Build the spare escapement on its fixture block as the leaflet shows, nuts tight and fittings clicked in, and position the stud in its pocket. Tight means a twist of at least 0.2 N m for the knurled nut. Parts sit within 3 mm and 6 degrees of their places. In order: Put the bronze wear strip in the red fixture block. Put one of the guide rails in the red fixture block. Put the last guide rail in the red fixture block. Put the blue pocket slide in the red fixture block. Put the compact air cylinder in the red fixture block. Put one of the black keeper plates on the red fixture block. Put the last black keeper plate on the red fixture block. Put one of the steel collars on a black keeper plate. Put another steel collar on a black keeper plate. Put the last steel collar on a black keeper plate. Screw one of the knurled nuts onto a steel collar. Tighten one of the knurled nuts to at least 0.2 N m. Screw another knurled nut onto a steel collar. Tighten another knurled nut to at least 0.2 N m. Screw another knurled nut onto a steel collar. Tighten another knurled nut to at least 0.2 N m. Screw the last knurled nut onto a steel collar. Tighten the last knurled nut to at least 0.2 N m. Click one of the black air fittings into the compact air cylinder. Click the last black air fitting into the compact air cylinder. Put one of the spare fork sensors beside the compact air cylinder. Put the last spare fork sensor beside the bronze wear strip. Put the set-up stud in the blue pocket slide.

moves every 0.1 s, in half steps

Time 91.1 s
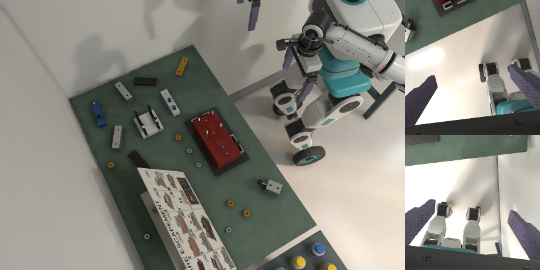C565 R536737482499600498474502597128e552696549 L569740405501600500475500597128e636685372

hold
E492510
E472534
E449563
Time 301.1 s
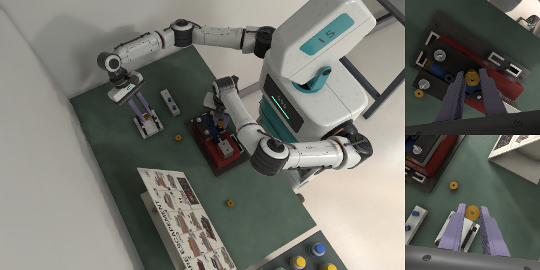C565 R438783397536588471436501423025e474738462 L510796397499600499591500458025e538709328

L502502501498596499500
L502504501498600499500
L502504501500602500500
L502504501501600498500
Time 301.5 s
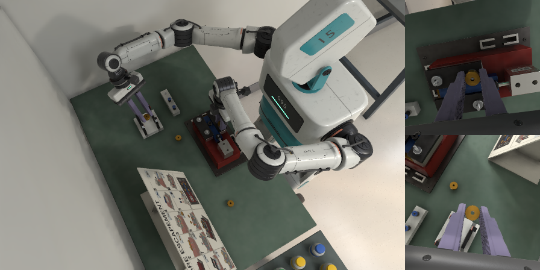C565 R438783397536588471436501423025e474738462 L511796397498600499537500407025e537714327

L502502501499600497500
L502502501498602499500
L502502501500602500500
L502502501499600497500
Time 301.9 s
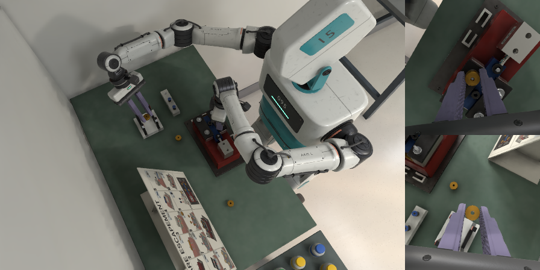C565 R438783397536588471436501423025e474738462 L512796396498600500463500407025e536718325

L502502501498600499500
L500502500500602500500
L500502500500602500500
L502502501500600500500
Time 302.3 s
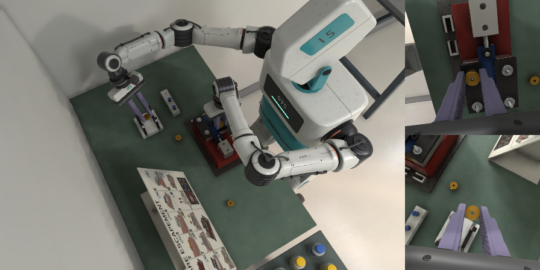C565 R438783397536588471436501423025e474738462 L512796395499600501409499460025e535722325

L502502501500600500500
L502502501498600499500
L502502501498600499500
L502502501500602500500
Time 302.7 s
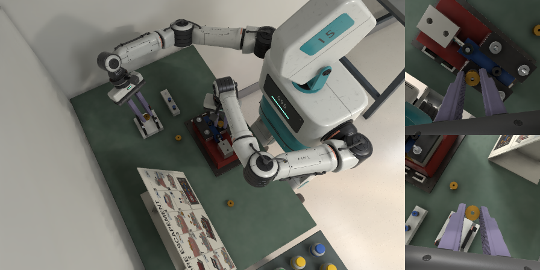C565 R438783397536588471436501423025e474738462 L511796394500600501406499534025e534725325

L502502501501602498500
L502502501500600500500
L502502501500600500500
L502502501498600499500
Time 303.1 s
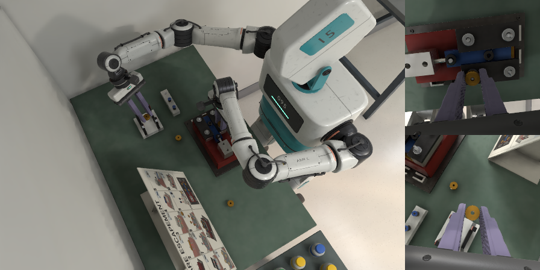C565 R438783397536588471436501423025e474738462 L510796394500600501457499590025e534728324

L502502501498600499500
L502502501499600497500
L502502501499600497500
L502502501498600499500
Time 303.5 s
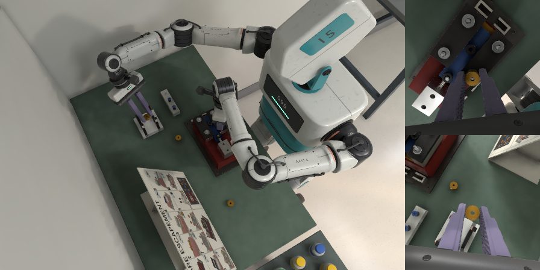C565 R438783397536588471436501423025e474738462 L509796395501600500531500595025e534730324

L500500500500598500500
L502500501498586499500
L502500501498568499500
L502500501500540500500
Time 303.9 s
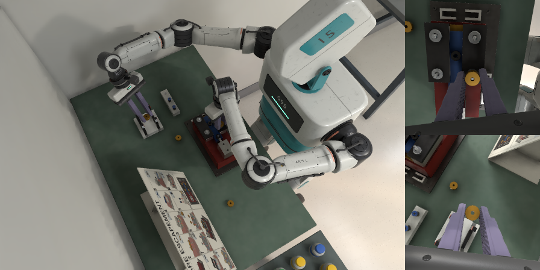C565 R437783397536588471436501423025e474738462 L509796396501600499578500562025e534731324

hold
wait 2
L502500501500498500515
L502500501500498500509
hold
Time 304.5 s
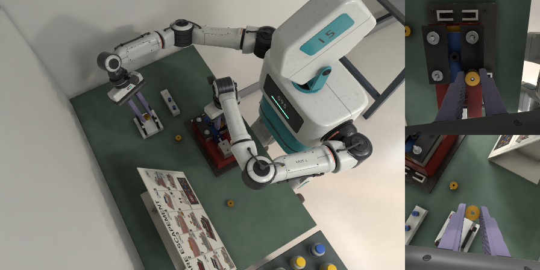C565 R437783397536588471436501423025e474738462 L509796396501600499580500560029e534731324

hold
L498500499500492500500
L498500499500476500500
L500500500500458500500
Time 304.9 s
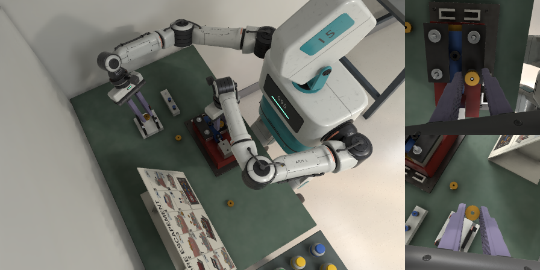C565 R438783397536588471436501423025e474738462 L509796396501600499575500567034e534731324

L500500500500440500500
L500500500500422500500
L500500500500408500500
L500500500500402500500
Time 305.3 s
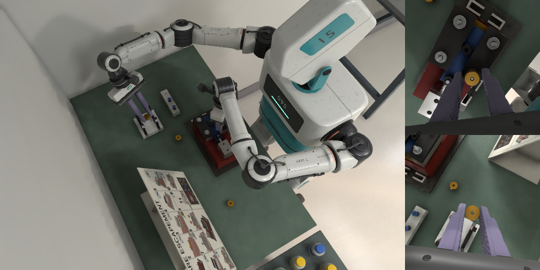C565 R438783397536588471436501423025e474738462 L509796395501600500527500596034e534730324

L500500500500400500500
L498500499500400500500
L498500499500400500500
L500500500500400500500
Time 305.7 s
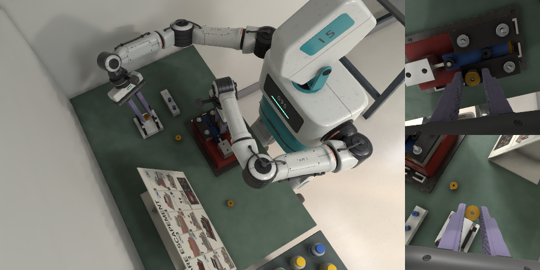C565 R438783397536588471436501423025e474738462 L510796394501600500452500588034e534728324

L502500501500400500500
L502500501499400502500
L500500500499400502500
L500500500502400501500
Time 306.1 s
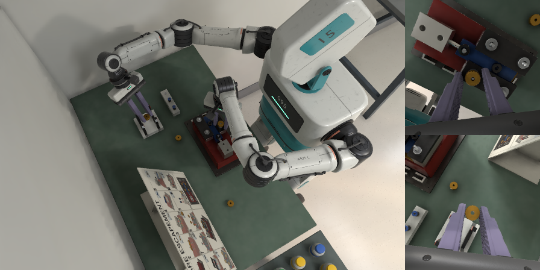C565 R438783397536588471436501423025e474738462 L511796394500600500405500530034e534726325

L500500500502400501500e504482499
L500500500500400500500
L500500500500400500500
L500500500500400500500
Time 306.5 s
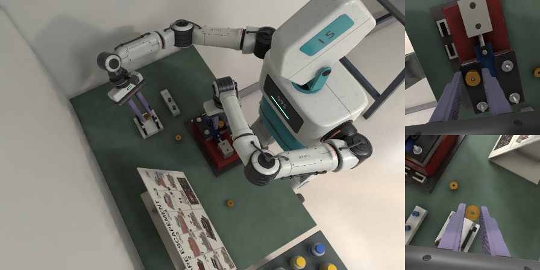C565 R438783397536588471436501423025e474739462 L512796395499600500411499455034e535722325

L500500500500400500500
L499498502500400500500
L500500500501400503500
L500500500500400500500
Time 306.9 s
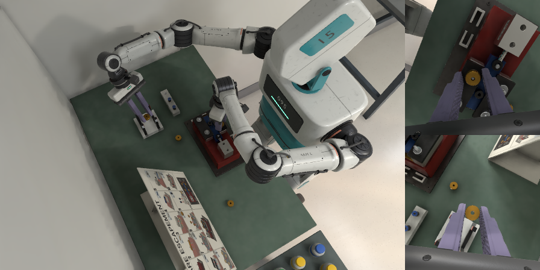C565 R438783397536588471436501423025e474739462 L512796396498600500467499406034e536719326

L500500500500400500500
L500500500500400500500
L500500500500402500500
L500498500500400500500
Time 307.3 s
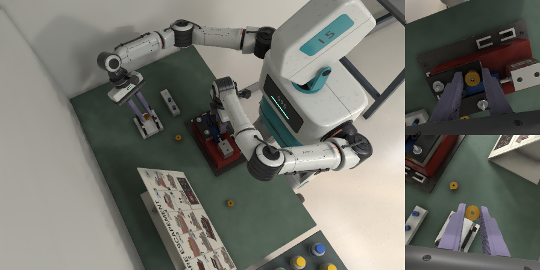C565 R438783397536588471436501423025e474739462 L511796397499600499541500409034e537715327

L502500501500400500500
L500500500499400502500
L500500500500400500500
L500500500500408500500
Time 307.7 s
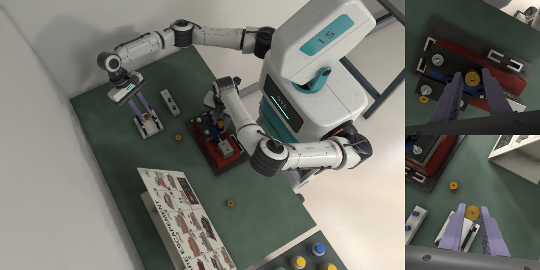C565 R438783397536588471436501423025e474739462 L510796397500600499593500464034e538710328

L500500500500422500500
L500500500500448500500
L500500500500478500500
hold
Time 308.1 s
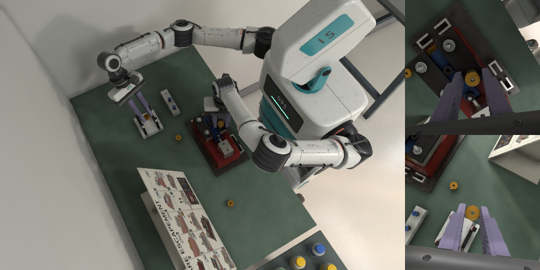C565 R438783397536588471436501423025e474739462 L509796397500600498600500503034e539707330

L500500500500500500500
L500500500500500500466
hold
hold
hold
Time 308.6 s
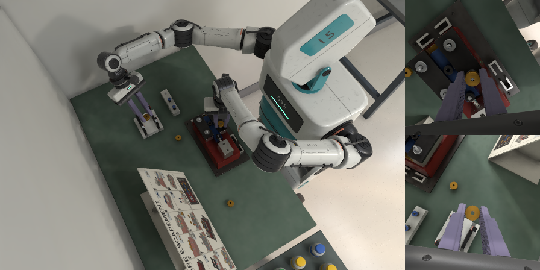C565 R438783397536588471436501423025e474739462 L509796397500600498600500504025e539707330

hold
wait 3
L500500500500516500500
L500502500500534500500
L500502500500552500500
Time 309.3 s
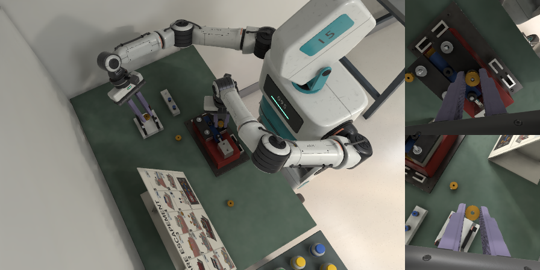C565 R438783397536588471436501423025e474739462 L510796397500600498600500491025e539707329

L500502500500570500500
L500502500500586500500
L501502498500594500500
L500502500500598500500
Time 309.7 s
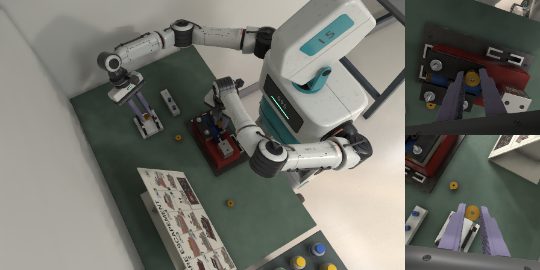C565 R438783397536588471436501423025e474739462 L511796398499600499576500435025e537712327

L500502500500600500500
L500502500500600500500
L498502499498600499500
L498502499498600499500
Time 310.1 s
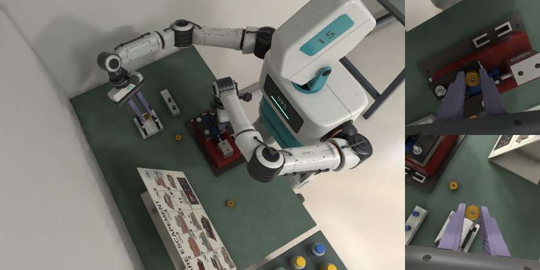C565 R438783397536588471436501423025e474739462 L512796397498600500509500400025e536717326

L498502499500600500500
L498502499500600500500
L498500499498600499500
L498500499498600499500
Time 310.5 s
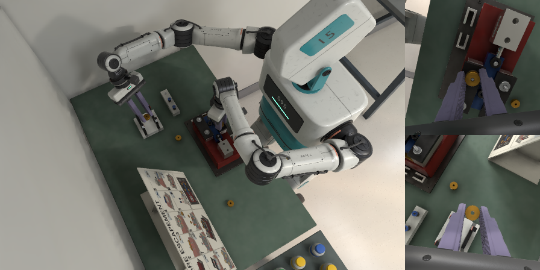C565 R438783397536588471436501423025e474739462 L512796395499600500438500422025e535721325

L500500500500600500500
L500500500500602500500
L499500502500602500500
L499500502500602500500
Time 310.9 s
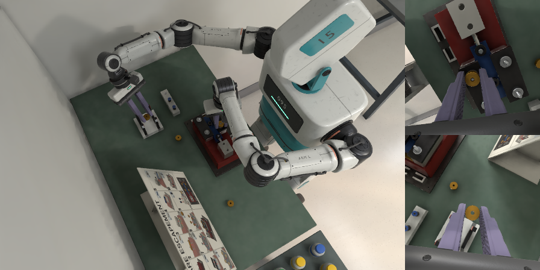C565 R438783397536588471436501423025e474739462 L512796394499600501401499487025e535724325

L500500500500602500500
L500500500500602500500
L500500500500604500500
L500500500498604499500
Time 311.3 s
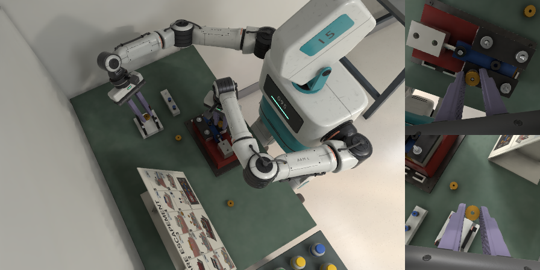C565 R438783397536588471436501423025e474739462 L510796394500600501419499559025e534727324

L498502499498602499500
L500502500500604500500
L500502500500602500500
L502502501500602500500
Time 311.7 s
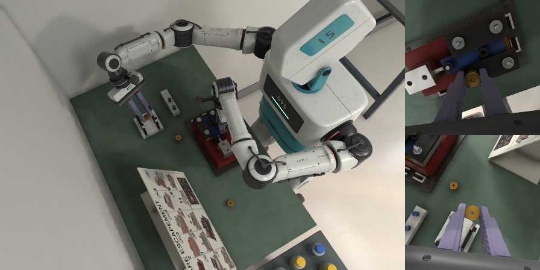C565 R438783397536588471436501423025e474739462 L509796394501600500482500598026e534729324

L502502501498604499500
L500500500500602500500
L500500500500600500500
L502500501500590500500
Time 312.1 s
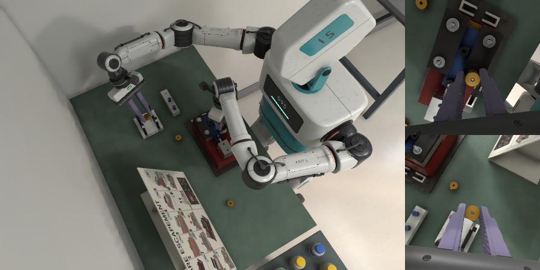C565 R438783397536588471436501423025e474739462 L509796396501600500555500583025e534731324

L502500501498570499500
L502500501500542500500
hold
L501500503500504500500
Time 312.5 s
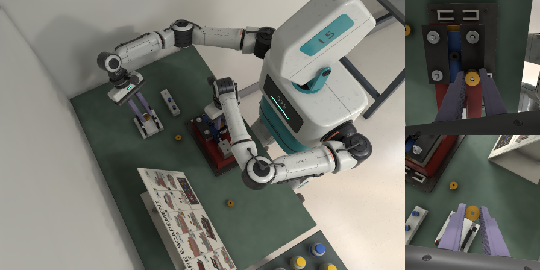C565 R438783397536588471436501423025e474739462 L509796396500600499579500561025e534732324

hold
L501500503500502500514
L501500503500502500509
hold
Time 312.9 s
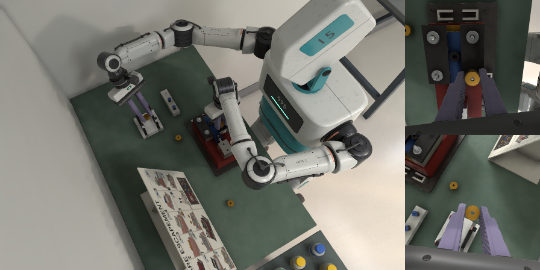C565 R438783397536588471436501423025e474739462 L509796396501600499580500561029e534732324

hold
hold
hold
hold
hold
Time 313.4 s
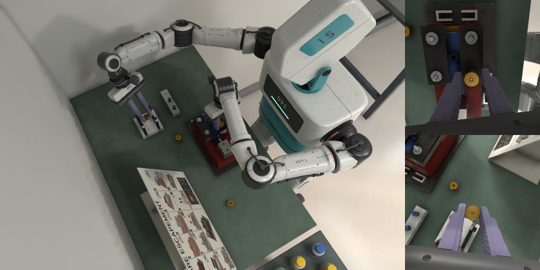C565 R438783397536588471436501423025e474739462 L509796396501600499580500560034e533732325

R508500503 L500478500500496500511
R516500503500498500500 L499458497500492500500
R524498504500496500500 L501446490500484500500
R530498506500494500500 L504446476500476500500
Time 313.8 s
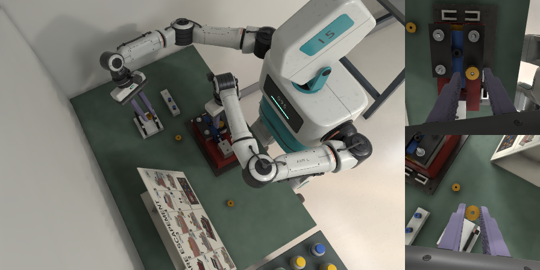C565 R441783397536589471437501422025e474739465 L509788395501600499576500565045e534728324

R532500506 L506464462500470500500
R532500504501496498500e505498523 L506486456500468500500
R530498504501494498500 L506498451500468500500
R528498503500494500500 L506504449501468498500
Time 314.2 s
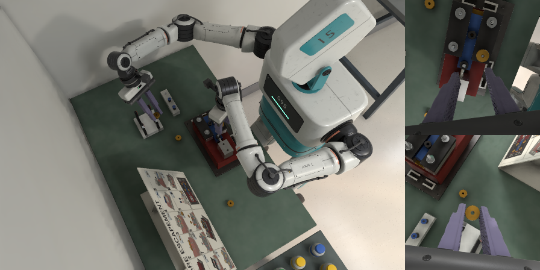C565 R448783398538589473440501420025e476740470 L510783386500600499558500581045e538725315

R530502504498494499500 L508506450501468498500
R532504504501494498500 L508506450498468499500
R532504506501494498500 L508504450498468499500
R530502506500494500500 L506504451500468500500
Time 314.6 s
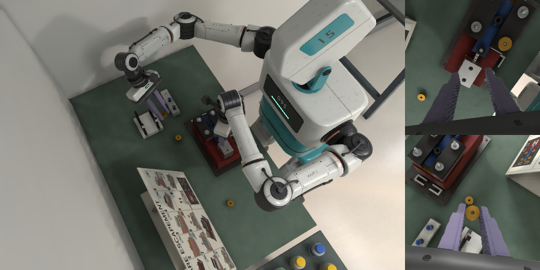C565 R454783399539589475444501417025e477741474 L512785374501600500536500593045e542726305

R530502506500494500500 L506506451500468500500
R530504504500494500500 L508506450500468500500e528496461
R531506502500494500500 L508506450500468500500
R533506502499492497500 L506504449498468499500
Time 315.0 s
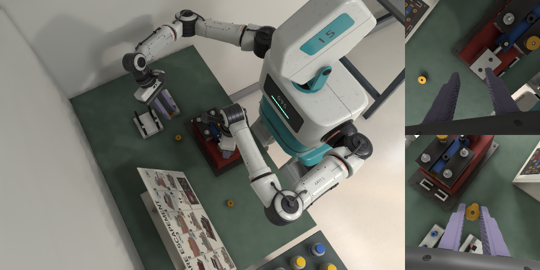C565 R461784400539589476447501415025e478742477 L514786362500600500512500599045e549726296

R533504502499492497500 L506504451499468497500
R531504502500494500500 L506504451501468498500
R529504501500494500500 L507506452500468500500
R529504501500492500500 L506506451500468500500
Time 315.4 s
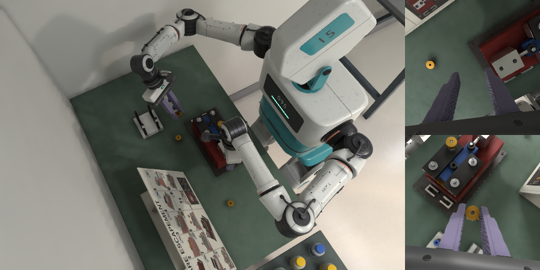C565 R468785400541589478452501412025e479743480 L515787351501600501487500599045e556727288

R531504502501492498500 L506510451500468500500
R531502502501494498500 L506518449498468499500
R529502501500494500500 L504528451498468499500
R528504503500494500500 L502536454500468500500
